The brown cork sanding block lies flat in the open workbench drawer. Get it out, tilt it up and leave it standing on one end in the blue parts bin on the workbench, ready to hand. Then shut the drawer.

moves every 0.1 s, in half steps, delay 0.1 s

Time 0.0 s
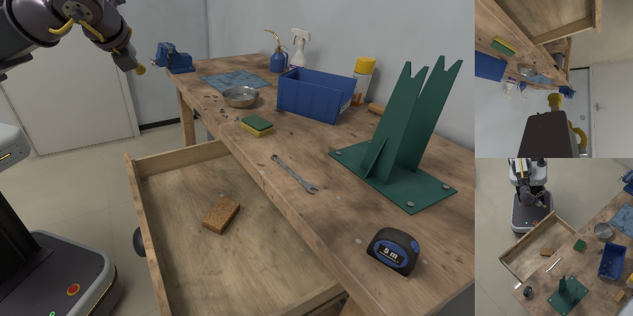C536 R446546396514578562405529485040e416518370

hold
R507512498500498500500
R520530496500496497500
R536552492501492496500
R547570489502488494500
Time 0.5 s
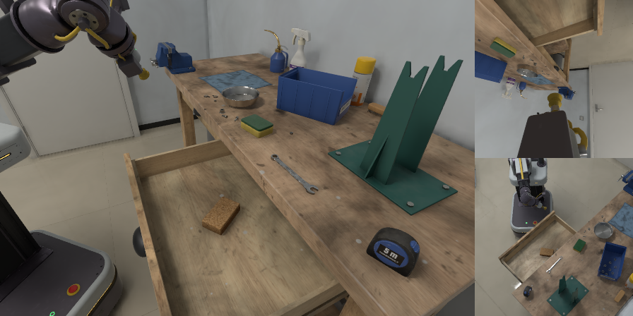C536 R448550395514577562406530483040e418520369

R554584487501486493500
R560592487497486492500
R560594487491488495500
R561596485484488497500
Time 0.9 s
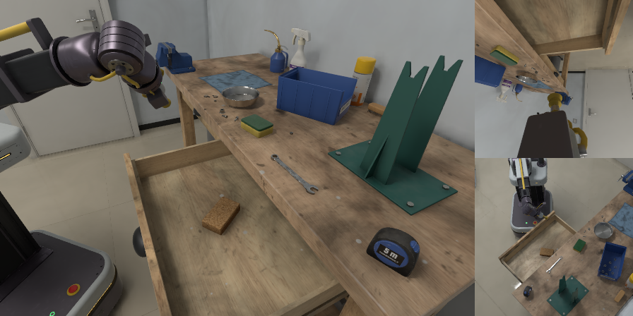C536 R460567393511577563410534474040e428534367

R560594484477490499500
R561594485470492500500
R561594485466492502500
R560594484465494504500
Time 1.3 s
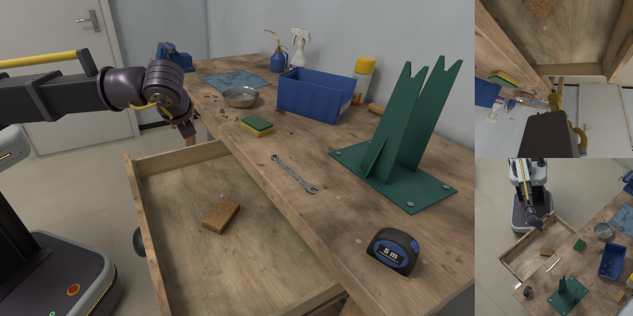C536 R473588389507588547412528462040e445549370

R557592484462494504500
R556588485462496504500
R553582486459496504500
R552578487459496504500
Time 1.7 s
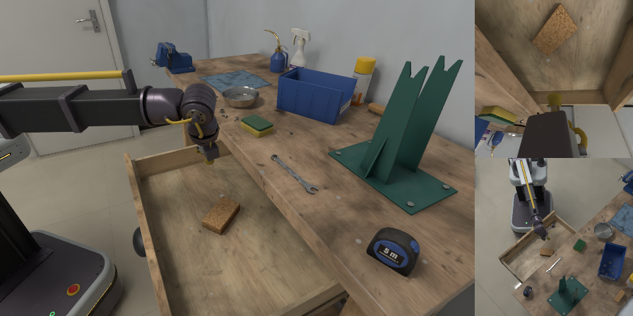C536 R485606386503597523413514453040e458561377

R545576489465496504500
R538576491469496502500
R526568491477498501500
R514554496487498502500
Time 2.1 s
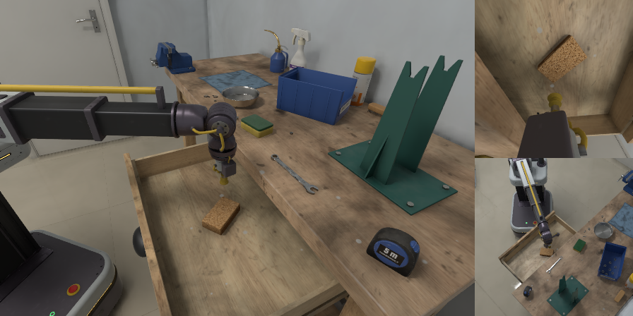C536 R492620384501600503414502449040e466570383

R504534498
hold
hold
hold
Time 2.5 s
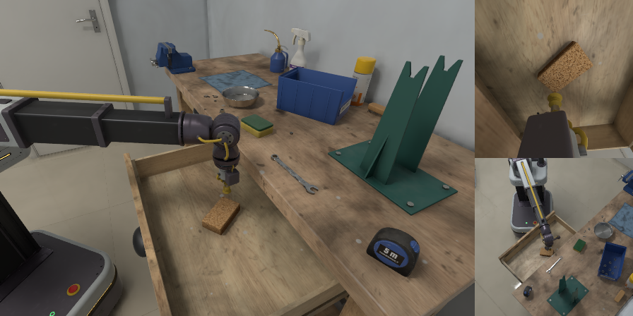C536 R493626384500600500414500449040e468576385

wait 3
R500524500500502500460
R503548500
R503556500
R500546500
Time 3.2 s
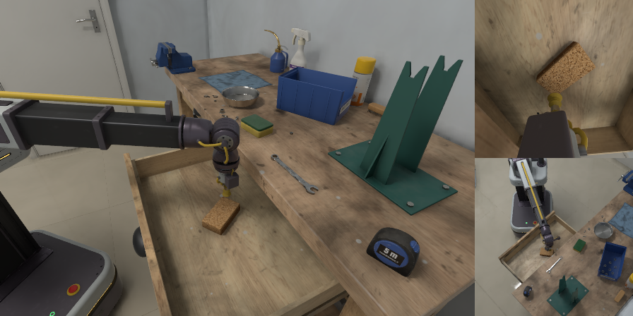C536 R493632384500600500414500450000e468583385

R500534500
R500526500
R500522500
R500518500
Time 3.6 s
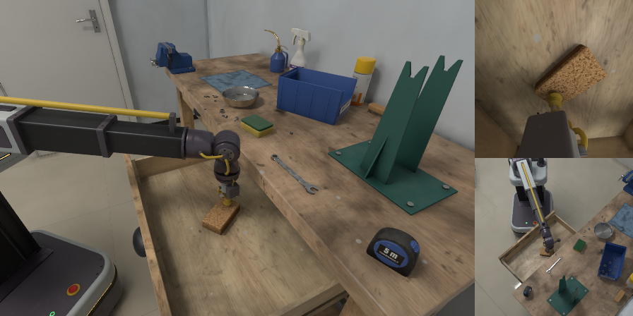C536 R493638384500600500414500450000e469587385

R500510500
R500504500
R500492500
R500476500
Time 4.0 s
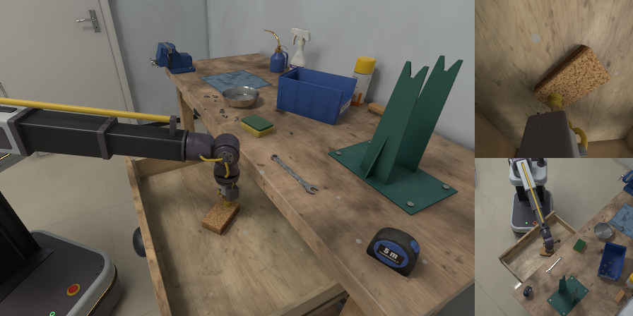C536 R493640384500600500414500450000e468589385

R500454500
R500438500
R500430500
R500428500
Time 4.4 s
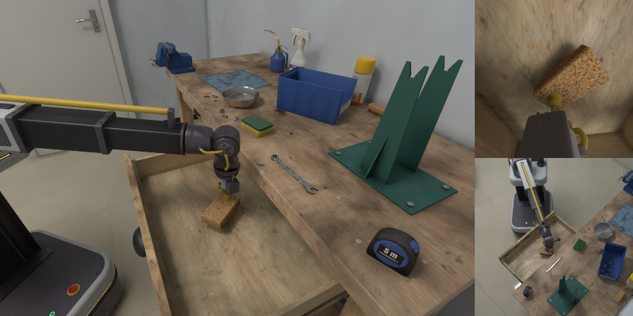C536 R493632384500600500414500450000e468582385

R500438500
R500452500
R500472500
R500488500
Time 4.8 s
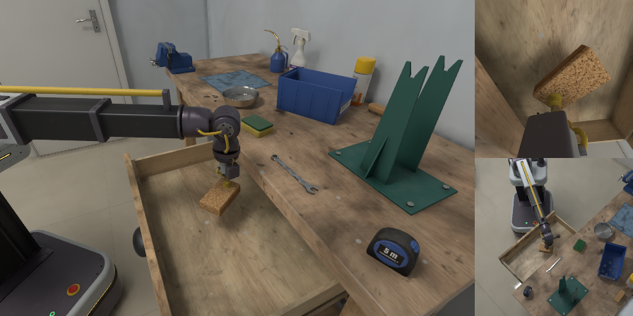C536 R493619384500600500414500450000e468570385

hold
hold
R500476500501500499500
R501450499505500497500
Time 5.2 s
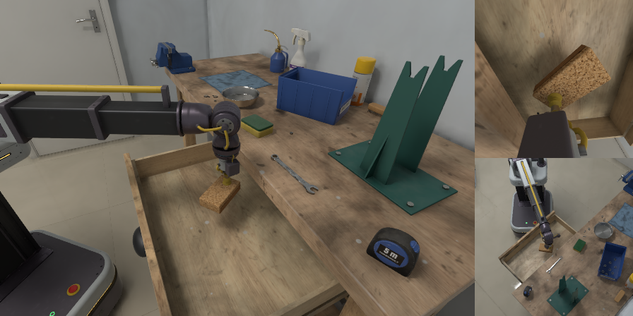C536 R493618384500600500414500450000e468570385

R507424498514498494500
R514416499525496490500
R520422502533496487500
R526432504539496484500
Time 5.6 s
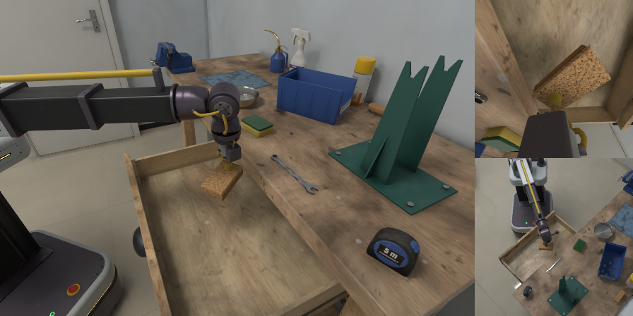C536 R496601384506599515415513449000e468556378

R533440508539494484500
R543442512539494484500
R552444514539494484500
R555446517539494484500
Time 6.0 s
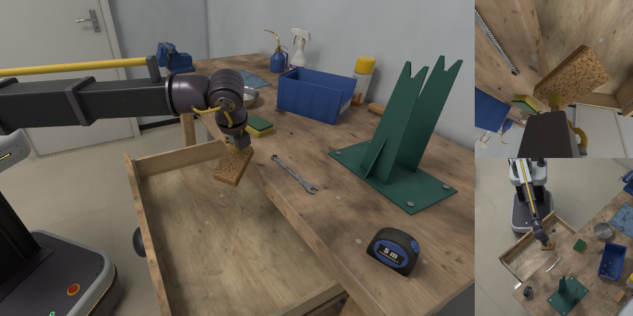C536 R502591386515591538419533452000e470550371

R556450515539494484500
R557454514537494485500
R559460509537494485500
R558464506539492484500
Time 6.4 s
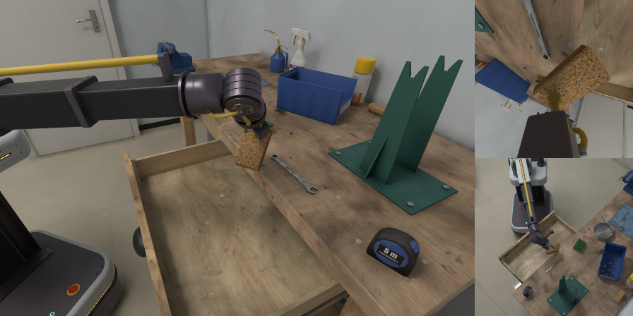C536 R515580389522574563427556461000e480547362

R558470504539492484500
R561474503540494485500
R563480505539494486500
R564484503539494486500
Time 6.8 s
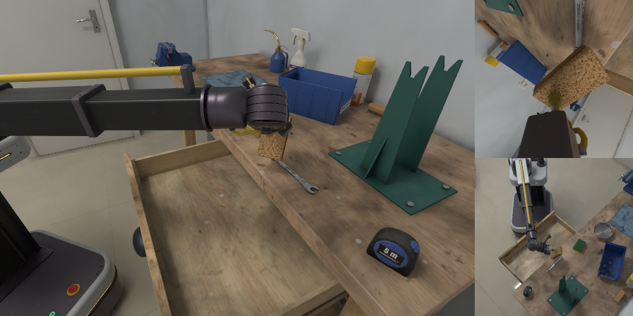C536 R526575390526554580434570473000e487550356

R565492502537494485500
R565496502540494485500
R564504503540494485500
R561510503539494486500
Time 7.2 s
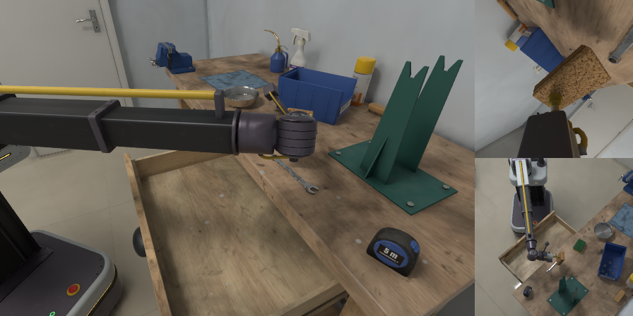C536 R540574390526525593444582493000e503563350

R552518501535494488500
R544526502531494490500
R528534501522496493500
R517538502512498495500
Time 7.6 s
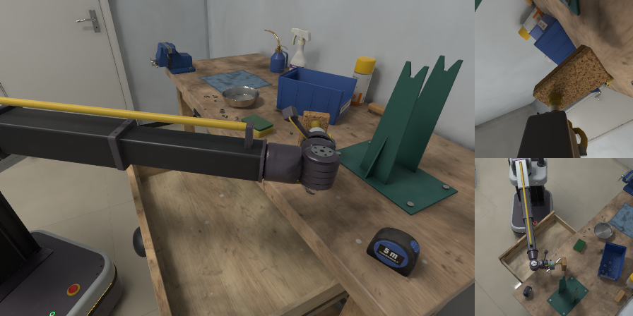C536 R549578390523504597450586508000e512573348

R507534501
R501528501
R500520500500500500500
R500518500
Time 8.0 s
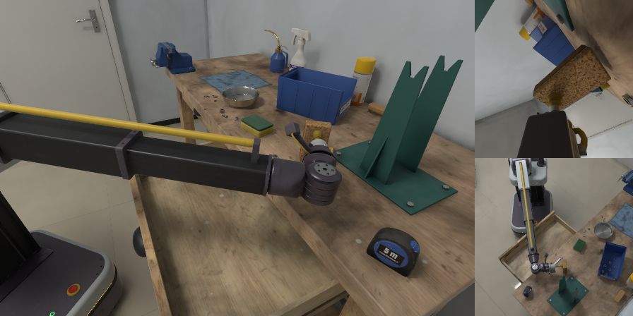C536 R550585391523501597451586511000e515583348

R500510500
hold
hold
R500502500500500500530
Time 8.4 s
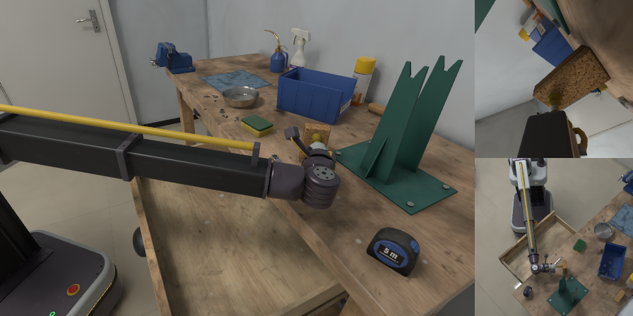C536 R550586390523500597451586511000e515584348

hold
hold
hold
hold
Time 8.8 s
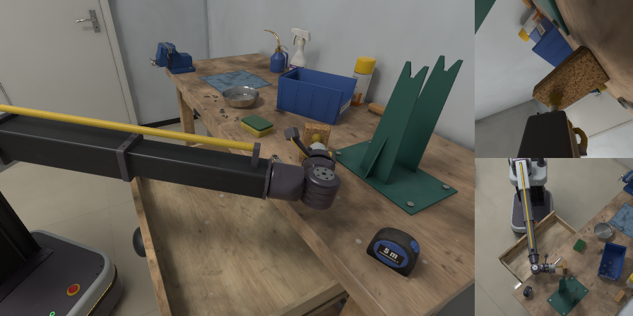C536 R550586390523500597451586511040e515584348

R498500493
R496498486
R496494483494498498500
R496486486486494495500
R497480489475492492500
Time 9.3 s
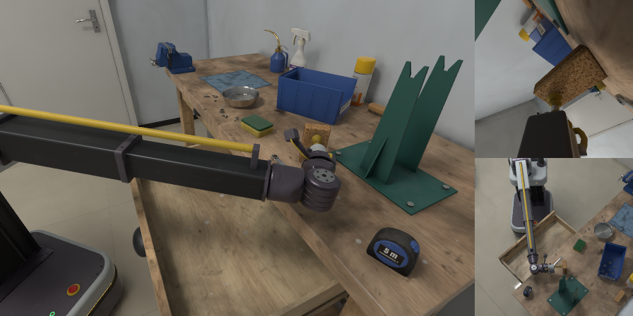C536 R550586388523501597451587510040e514583346

R498474490470490489500
R500472494467488486500
R500474497464486487500
R500476500464486487500
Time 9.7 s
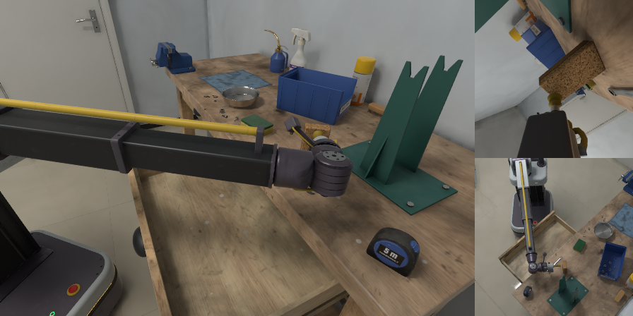C536 R549581387517519597458590490040e517572345

R499478501464486487500
R500482503464486487500
R502486504461486487500
R502488507461486487500
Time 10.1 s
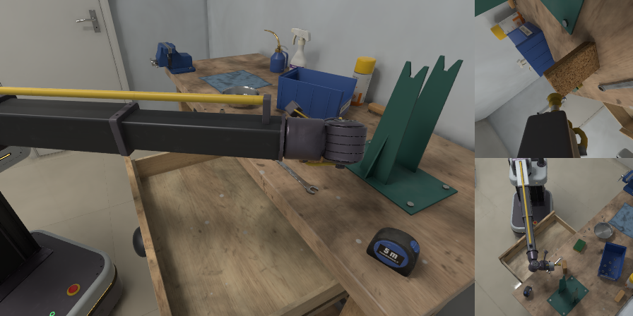C536 R549577387510544589470587461040e520555349

R502490510462484488500
R502492513462484488500
R504492514462484488500
R502494513464484489500
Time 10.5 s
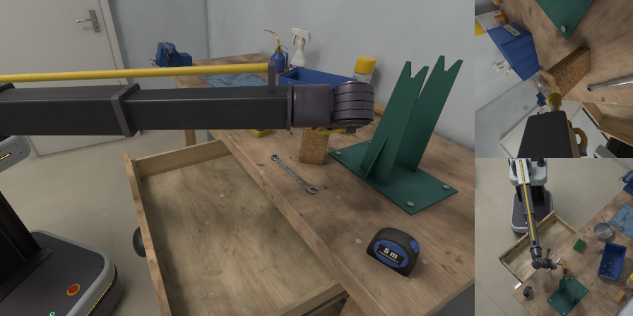C536 R550575389506565575482575436040e523545357

R503492511464484489500
R502492513463482491500
R502492513463482491500
R502490510463480494500
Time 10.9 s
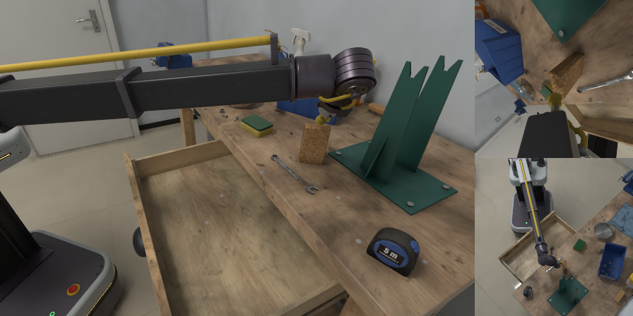C536 R550573391503582557496557418040e525536367

R501490508464480495500
R502492507463480497500
R502496504463480497500
R500496506463480497500
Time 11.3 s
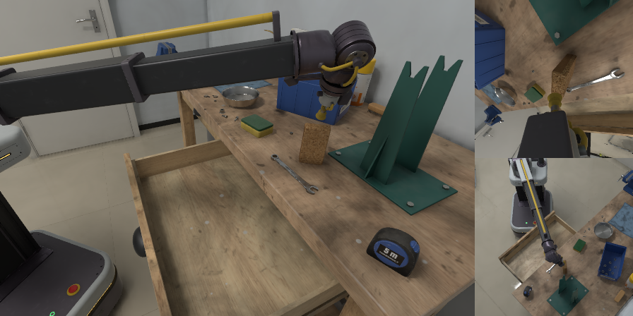C536 R551572393500594535509535407040e527530379

R499498504464480495500
R500498506466482496500
R502500504469484496500
R501502501476486497500
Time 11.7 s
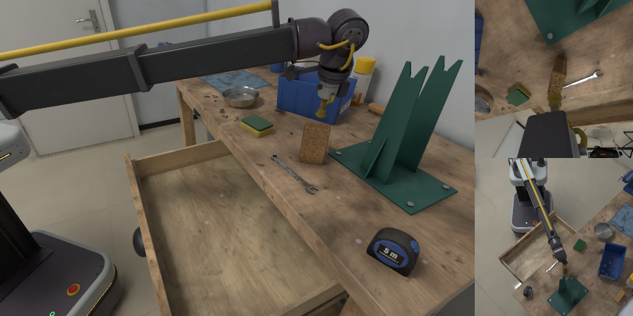C536 R551571394499599511523511403040e527528390

R499502501481490497500
R500500500490496499500
hold
R500500500
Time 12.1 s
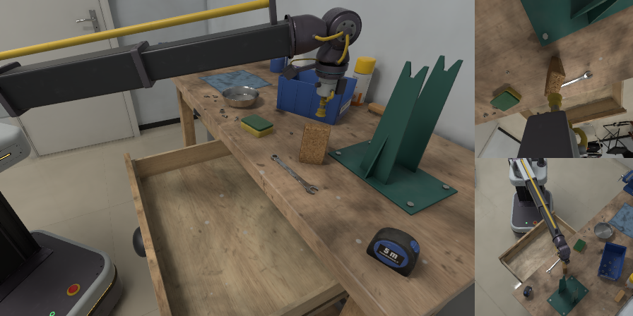C536 R551572394500600500528500404040e526528393

hold
hold
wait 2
R500518500500496500460
R500534500
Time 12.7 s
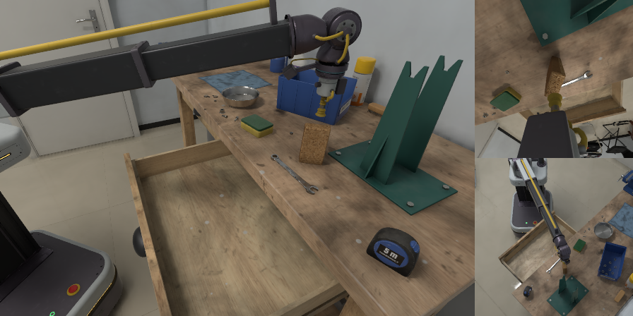C536 R551572394500600500528500404040e526528393

R500538500500496500500
R500530500
R500524500
R500520500
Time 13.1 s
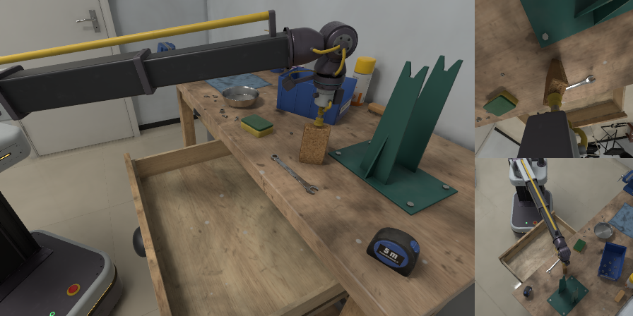C536 R551579394500600500531500405000e526535394

R500510500
R500504500
R500488500
R500466503500502500500
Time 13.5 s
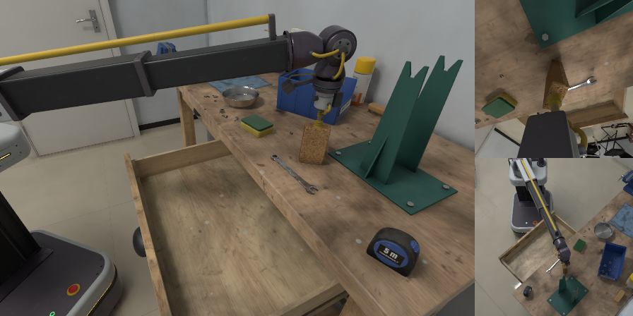C536 R551579394500600500531500405000e526535394

R500440518500514500500
R501428541503530500500
R501430571504550498500
R500436591507564498500
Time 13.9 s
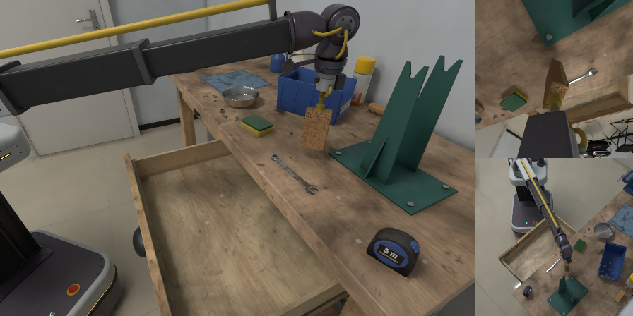C536 R551568399500600501518501402000e526527397

R501442605507572498500
R502444606507572498500
R502448603507572498500
R502448606508572497500
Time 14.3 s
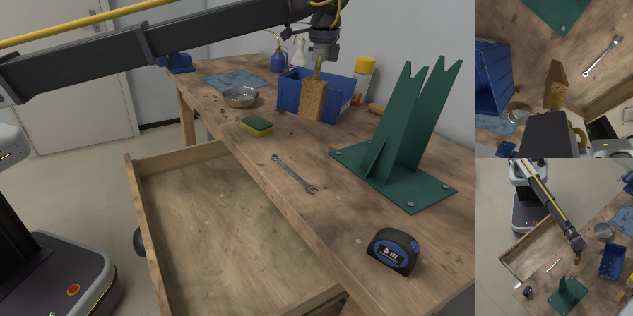C536 R552556423504600505464506407000e526513417

R502450606508574497500
R501452610507574498500
R501458610508576499500
R501462610510578498500
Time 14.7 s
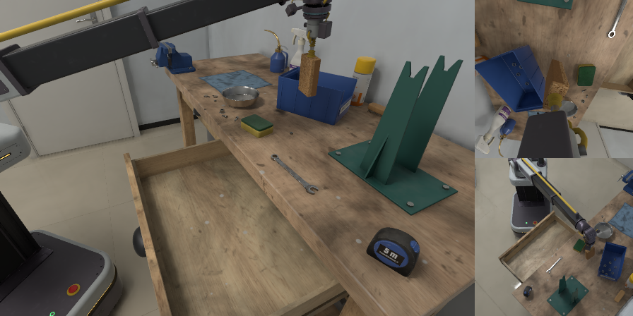C536 R552546444508599507423511437000e524505436

R502470612508578497500
R503476615508578497500
R502488606507574498500
R501498592508566499500
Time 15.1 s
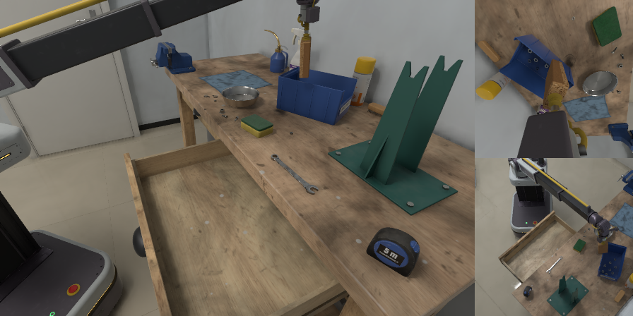C536 R552541466514599506402515485000e523501456

R500506575507552498500
R500510551504536498500
R499508528503520500500
hold
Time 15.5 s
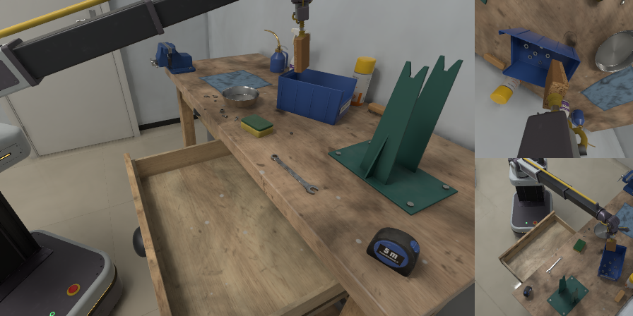C536 R552543478516599505402515513000e522502467

hold
hold
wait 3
R488514508499500501500
R477534517499502504500
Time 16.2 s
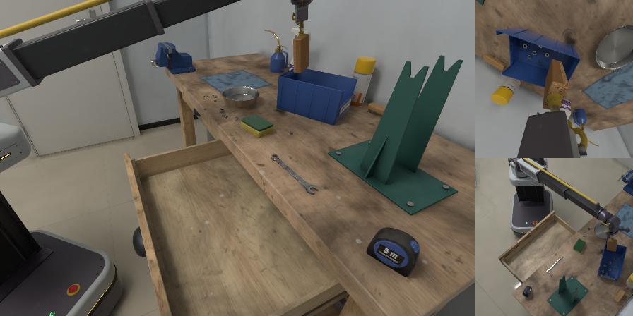C536 R552543478516599506402515513000e521503468

R477558523498502509500
R488572519495500512500
R499580513495500514500
R506578508495500514500
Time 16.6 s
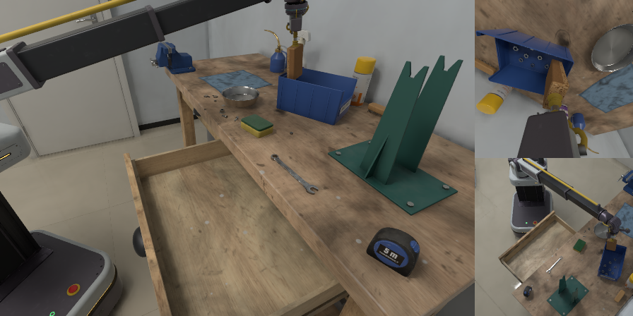C536 R549553481511599504402511514000e521511471

R510568504496500510500
R509562502496500507500
R506552502498500506500
R504544501
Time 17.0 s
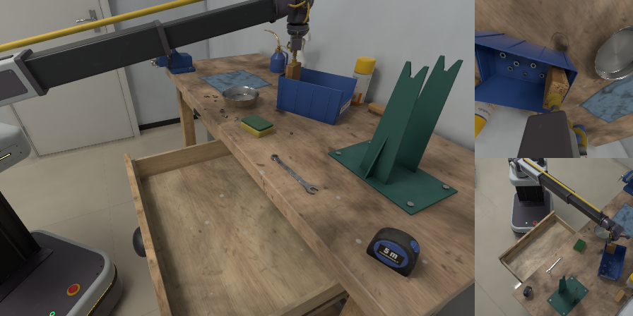C536 R550569483503600501401503514000e526526474

R503534500500500503500
R500526500
R500522500
R500520500
